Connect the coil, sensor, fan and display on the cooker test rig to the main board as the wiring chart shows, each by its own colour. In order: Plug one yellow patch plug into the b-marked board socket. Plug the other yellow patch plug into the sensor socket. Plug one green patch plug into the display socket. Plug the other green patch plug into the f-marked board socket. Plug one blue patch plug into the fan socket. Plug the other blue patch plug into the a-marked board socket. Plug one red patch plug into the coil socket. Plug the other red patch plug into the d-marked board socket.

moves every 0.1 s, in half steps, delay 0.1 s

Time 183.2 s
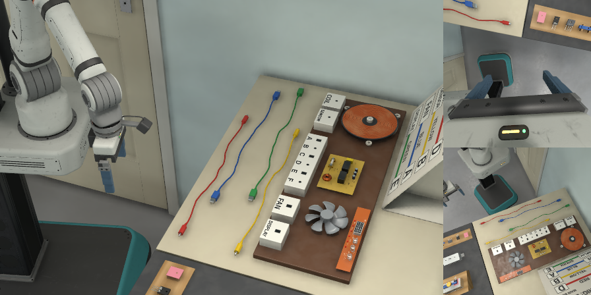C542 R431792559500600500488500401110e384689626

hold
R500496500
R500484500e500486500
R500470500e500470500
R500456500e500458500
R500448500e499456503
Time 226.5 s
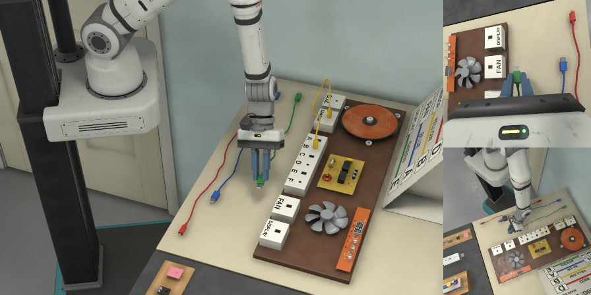C542 R516828587504588453409522534015e490687621

R511492461548500474500
R512492459548498480500
R514490455553496483500
R514488453557492487500
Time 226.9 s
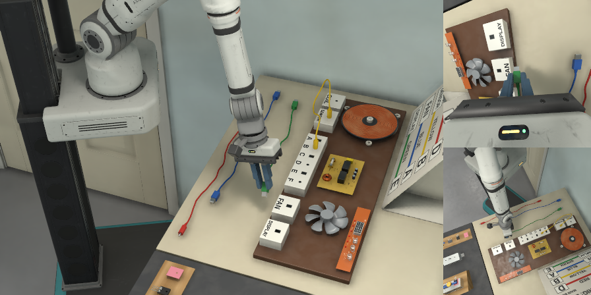C542 R519827578521597485413525542015e478685605

R514484449558490495500
R511480447558488501500
R511478445560488499500
R511478443562490495500
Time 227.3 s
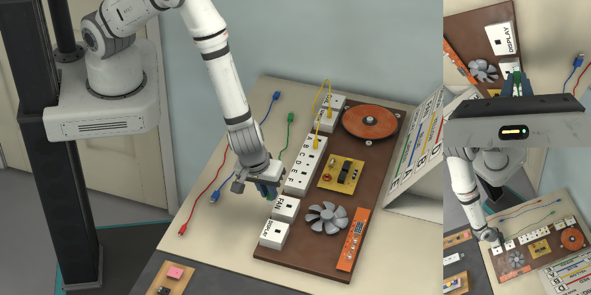C542 R521823567524593527411510544015e473694588

R513480437557490491500
R516486436551490489500
R514508451535492491500
R510532471519494492500
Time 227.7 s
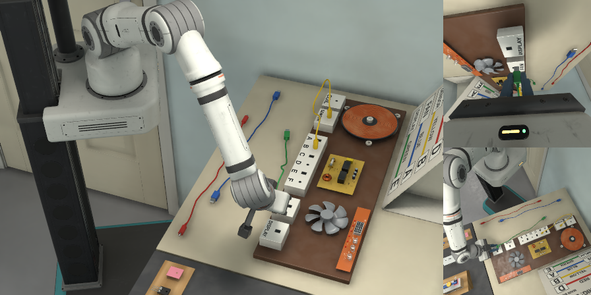C542 R523820553525575561408499539015e471714573

R507536489
R504528498
R502514500500500500500
hold
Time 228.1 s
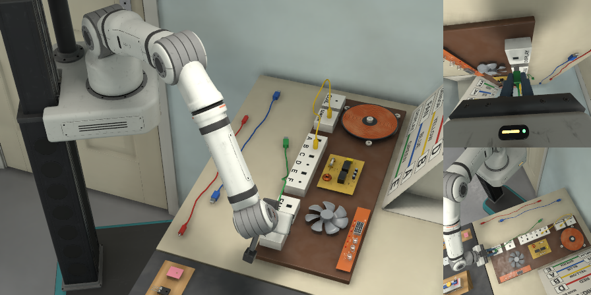C542 R524826551526571566407500537015e472722570

hold
hold
R502502502
R502508500
R502514500
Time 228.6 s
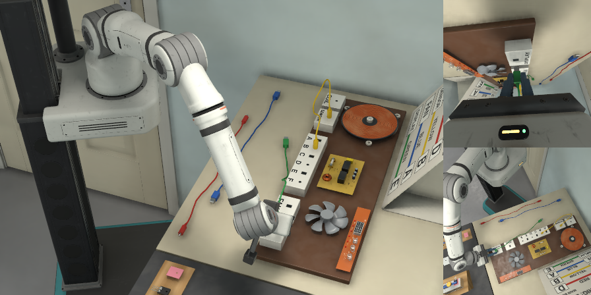C542 R524827551526571566407499537015e472722570

R500516500
R500516500
R500514500
R500510500
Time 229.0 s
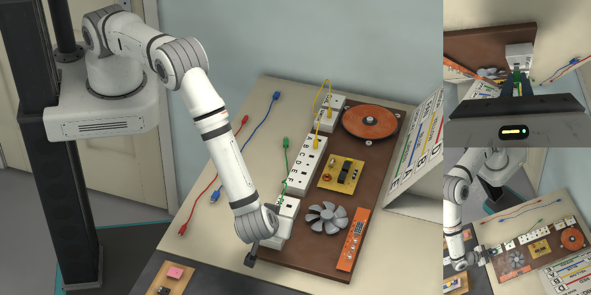C542 R524830551526571566407499537015e473725569

R498508500
R498506500
R500506500
hold
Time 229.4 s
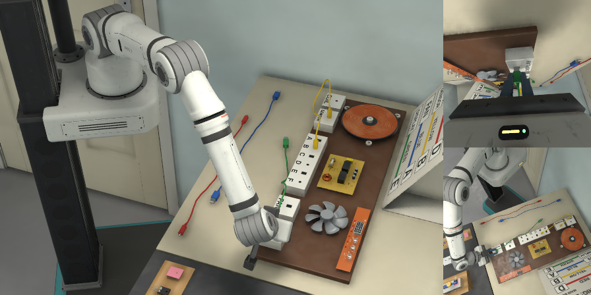C542 R524832551526571566407499537015e473726569

hold
R500510500
R500516500
R502520500
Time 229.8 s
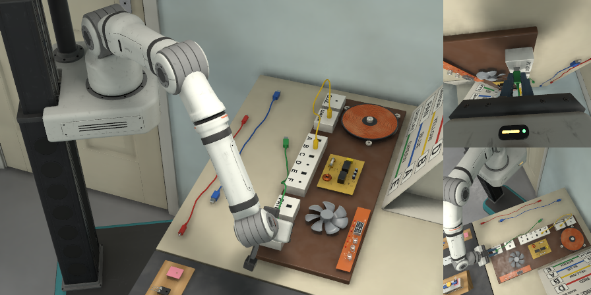C542 R524833551526571566407499537015e473727569

R502520500
R502520502
hold
hold
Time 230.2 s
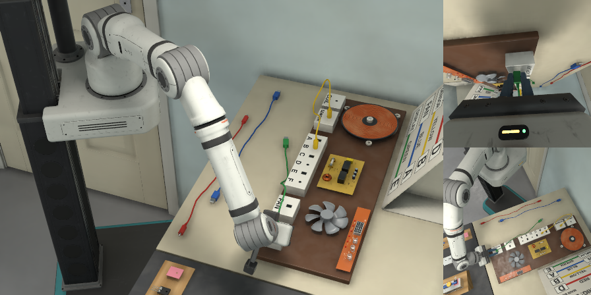C542 R524834551526570567407499537015e473729568

R502514502
R502516500
hold
hold
R502508502
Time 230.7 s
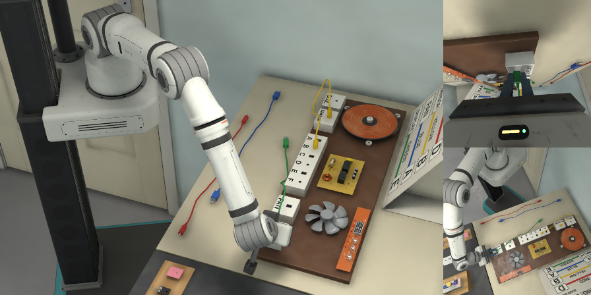C542 R524835551526570567407499537015e473729568

R502500502
R502498502
hold
hold
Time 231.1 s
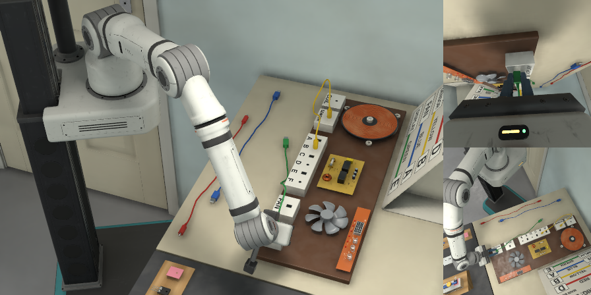C542 R524834551526571566407499537015e473728569

R502500500
R502504500500500500514
R502504500500500500512
hold
R500500500
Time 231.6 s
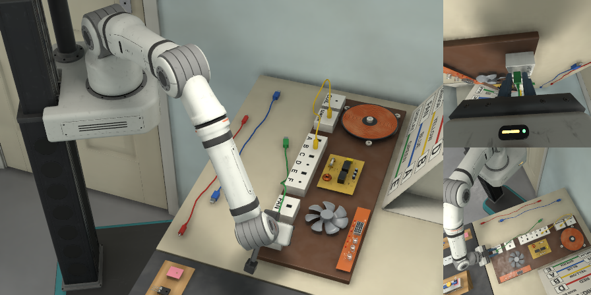C542 R524835551525571566407499537028e473728568

R498496500
R498482496
R497462492
R495436488492496501500
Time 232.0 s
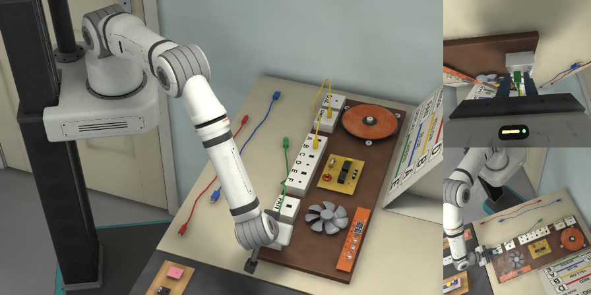C542 R524833550526571566407499537027e473726569

R493422489482492504500
R497422506471482509500
R499436530459474514500
R504458548455466516500
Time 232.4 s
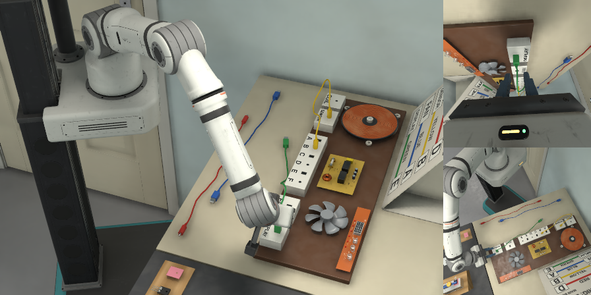C542 R523818550517581556404500529027e473707578

R505476556455462514500
R507490556457458512500
R507494556459456508500
R507498556460454503500
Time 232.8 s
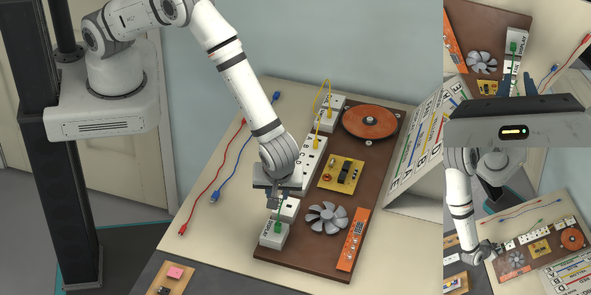C542 R525813562497596529400496502027e479693595

R505500554462452501500
R505502552464448499500
R505502552467448495500
R505502552471446492500
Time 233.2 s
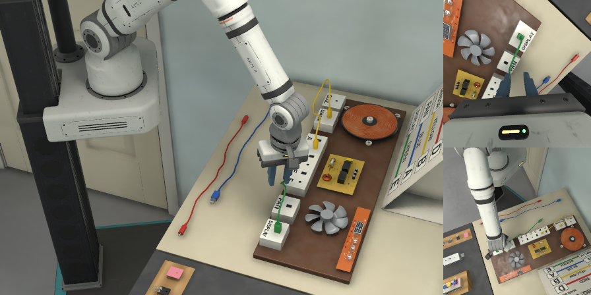C542 R526813573492600500406492468027e481684609

R505502554475446490500
R505504554479444486500
R505504554482444483500
R505504552490446483500
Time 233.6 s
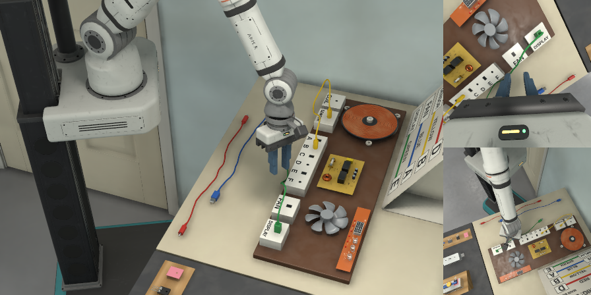C542 R527814585504598481424491435027e480678619

R503504552494446482500
R503506554498446482500
R501506556502448482500
R499504558502448482500
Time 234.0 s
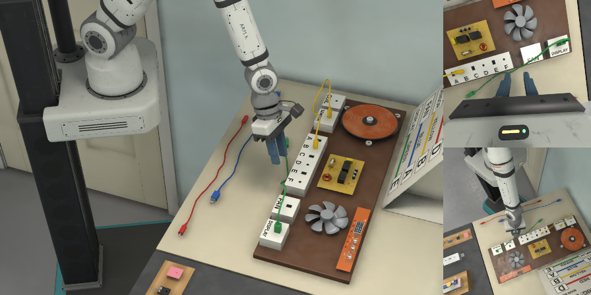C542 R528815596524596483454496411027e478675623

R493504559502446480500
R489500561504446480500
R486494566508444479500
R494490571512440481500
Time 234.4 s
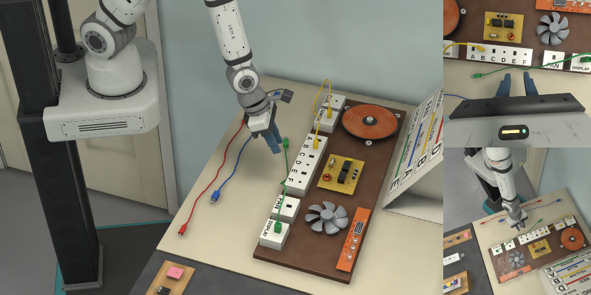C542 R526815608541591498491502400027e476674622

R504490574512438481500
R514494571509436487500
R520498567501436492500
R522500564494434497500
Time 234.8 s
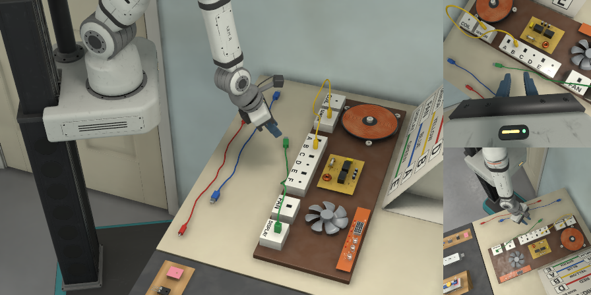C542 R527813623546586524535507407027e477675622

R522502566490434499500
R522506564488434499500
R524510564486434497500
R521522560486436499500
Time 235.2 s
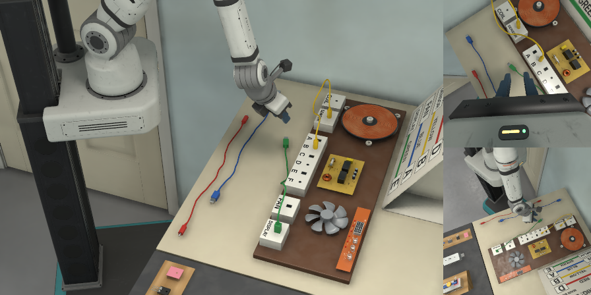C542 R532814636532588536574500433027e483678628

R519538555486438501500
R515560539486442505500
R510576523487448507500
R503568510491462507500
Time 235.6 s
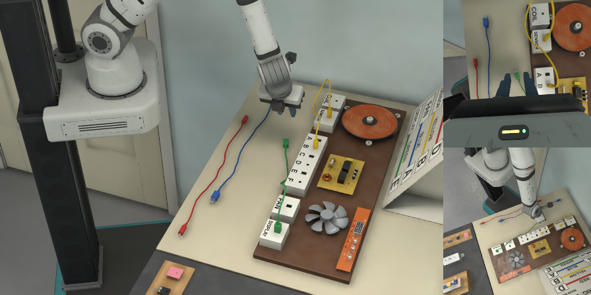C542 R536824646514592537596497471027e494687633

R500546502494478505500
R498520500498490502500
R498506500
hold
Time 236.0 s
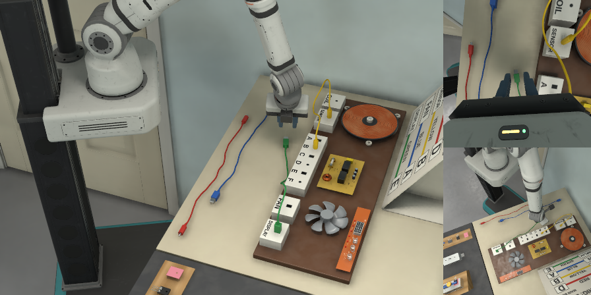C542 R536832647505593536599500486027e499692633

hold
R498508496506498501500
R497516494516496503500
R497524492528496500500
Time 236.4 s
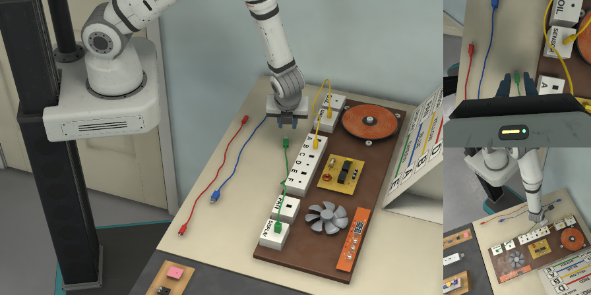C542 R536834646504592540599501488027e500695631

R497526490538494497500
R495528490540494495500
R495530492536496495500
R498534496522498496500
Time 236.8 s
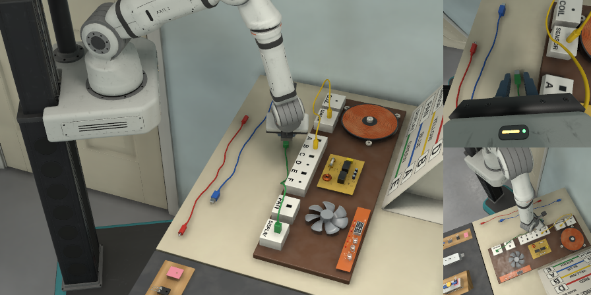C542 R535840644505578562600501492027e504707619

R498538498
R500530500
R500520500
hold
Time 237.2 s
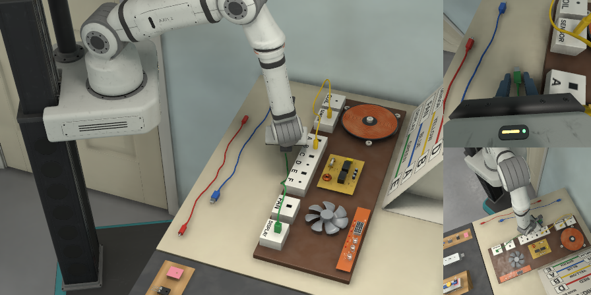C542 R535846644505576565600500492027e507714616

R500502500500502500473
hold
R500500500500500500500
hold
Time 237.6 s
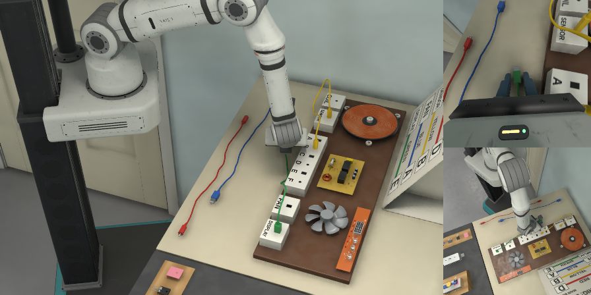C542 R535847644505575565600500492017e507714616

hold
hold
R498498500
R498494500
R500486498
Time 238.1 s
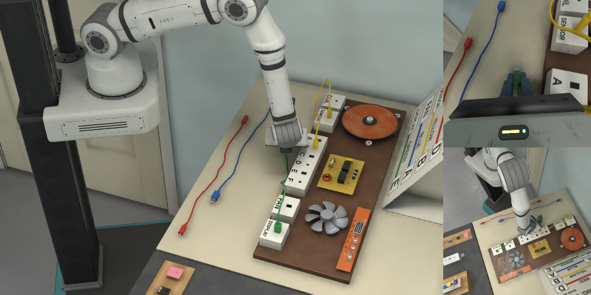C542 R535846644505576565600500492015e507714616

R502472496
R503460494
R503454492
R505452488
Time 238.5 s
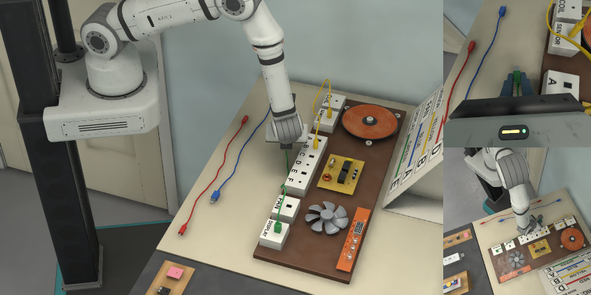C542 R535840643505576565600500492015e504708617

R505458488
R503468492
R502482496
hold
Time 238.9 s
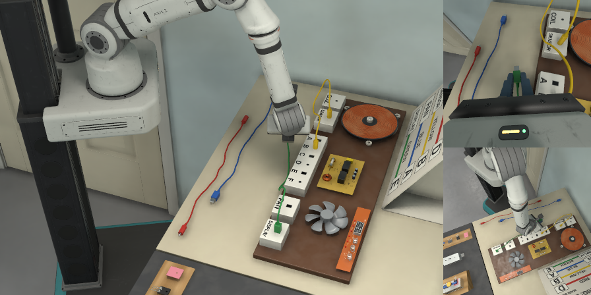C542 R536832641505576565600500492015e501703617

hold
hold
hold
hold
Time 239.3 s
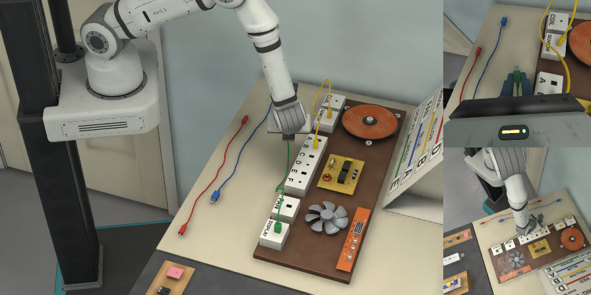C542 R536832641505576565600500492015e501703617

hold
hold
R500494500502506500500
R500486500504516500500
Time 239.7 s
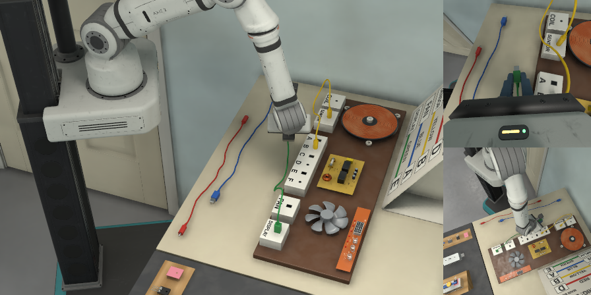C542 R536832641506575566600500490015e500702616

R498476498502530500500
R495470494498542500500
R493466491492552503500
R493468485486558505500
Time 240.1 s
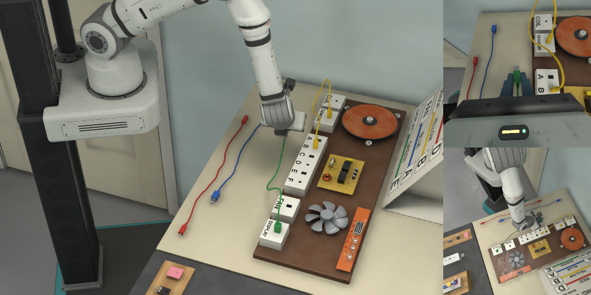C542 R536826640524576560593500463015e495694617

R492470483483560508500
R492474481481558508500
R494474478479558510500
R494476476477558512500
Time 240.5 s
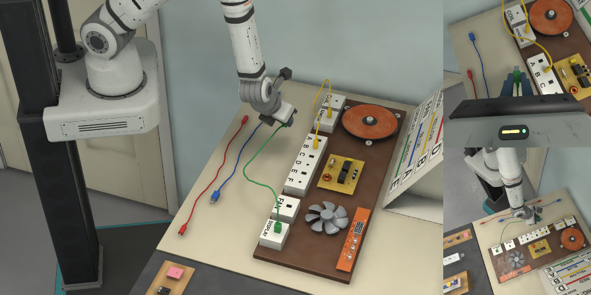C542 R534821636540584536569498428015e487682624

R496478476477558514500
R498482476481556516500
R500484474485554517500
R502488474491554517500
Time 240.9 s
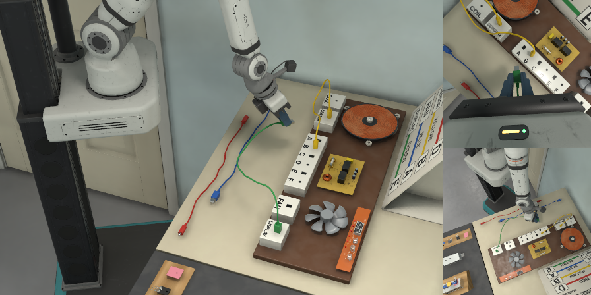C542 R533817631539592508536493407015e482675634

R506490475495554516500
R510494477497556516500
R512498475497556516500
R512500475497558514500
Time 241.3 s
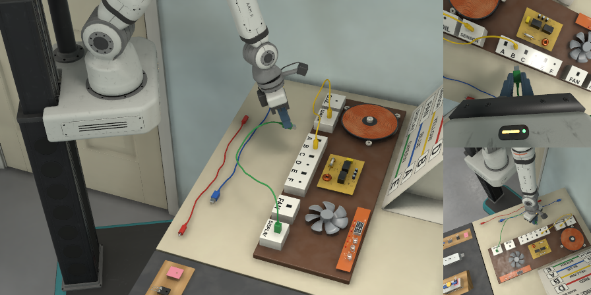C542 R535815626527596492498492400015e482675638

R512502477499558514500
R512502477501558514500
R512502479507560515500
R512502477511560515500
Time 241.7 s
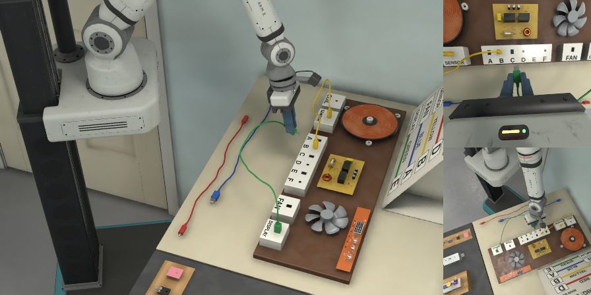C542 R538816622512598485457491410015e486678638

R510504479517560515500
R510504479521560514500
R510502479527560512500
R510502477531558511500
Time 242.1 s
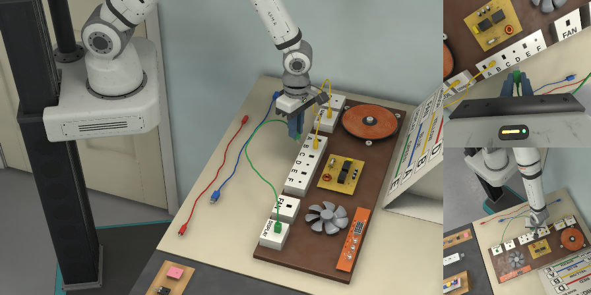C542 R540817617498600498424497436015e489683632

R508502477533556509500
R508500477537556509500
R508500477539554507500
R508502477541552504500
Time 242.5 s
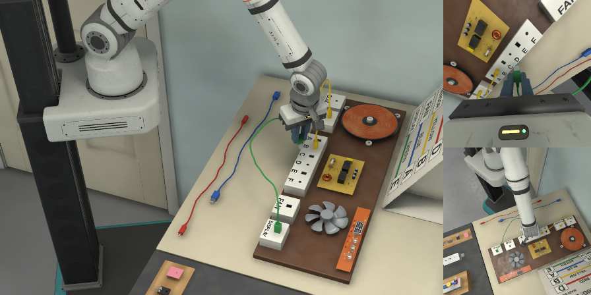C542 R542817612496597525404504471015e491688620

R508502477542552502500
R506502475542550502500
R506502473544548502500
R506504473544546500500
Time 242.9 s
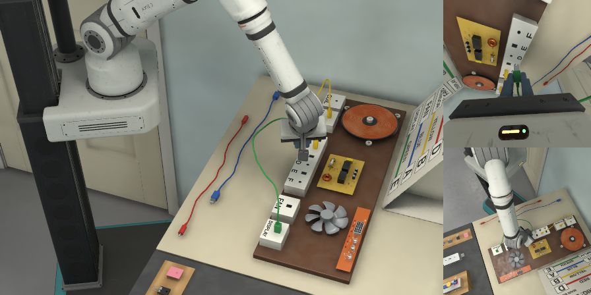C542 R543817607509585553400505508015e490695607

R506510475544544498500
R506518477540540496500
R505528484528528498500
R501536492514514499500
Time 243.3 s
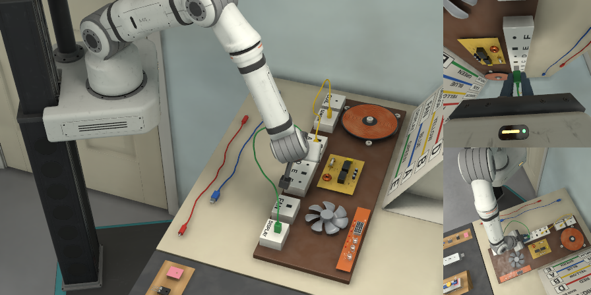C542 R544821602527567569407500536015e489705595

R500534498
R500526500
R500512498
hold
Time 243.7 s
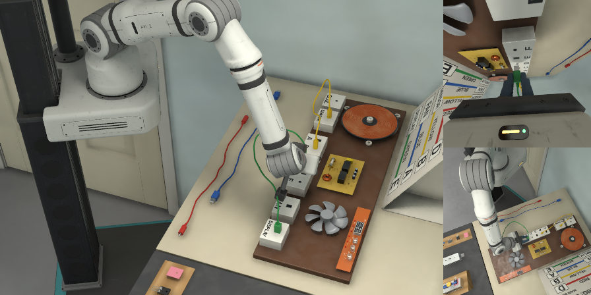C542 R544827601528566570407500538015e490709593

R498500500
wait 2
R500500500
hold
R500502500
R498506500
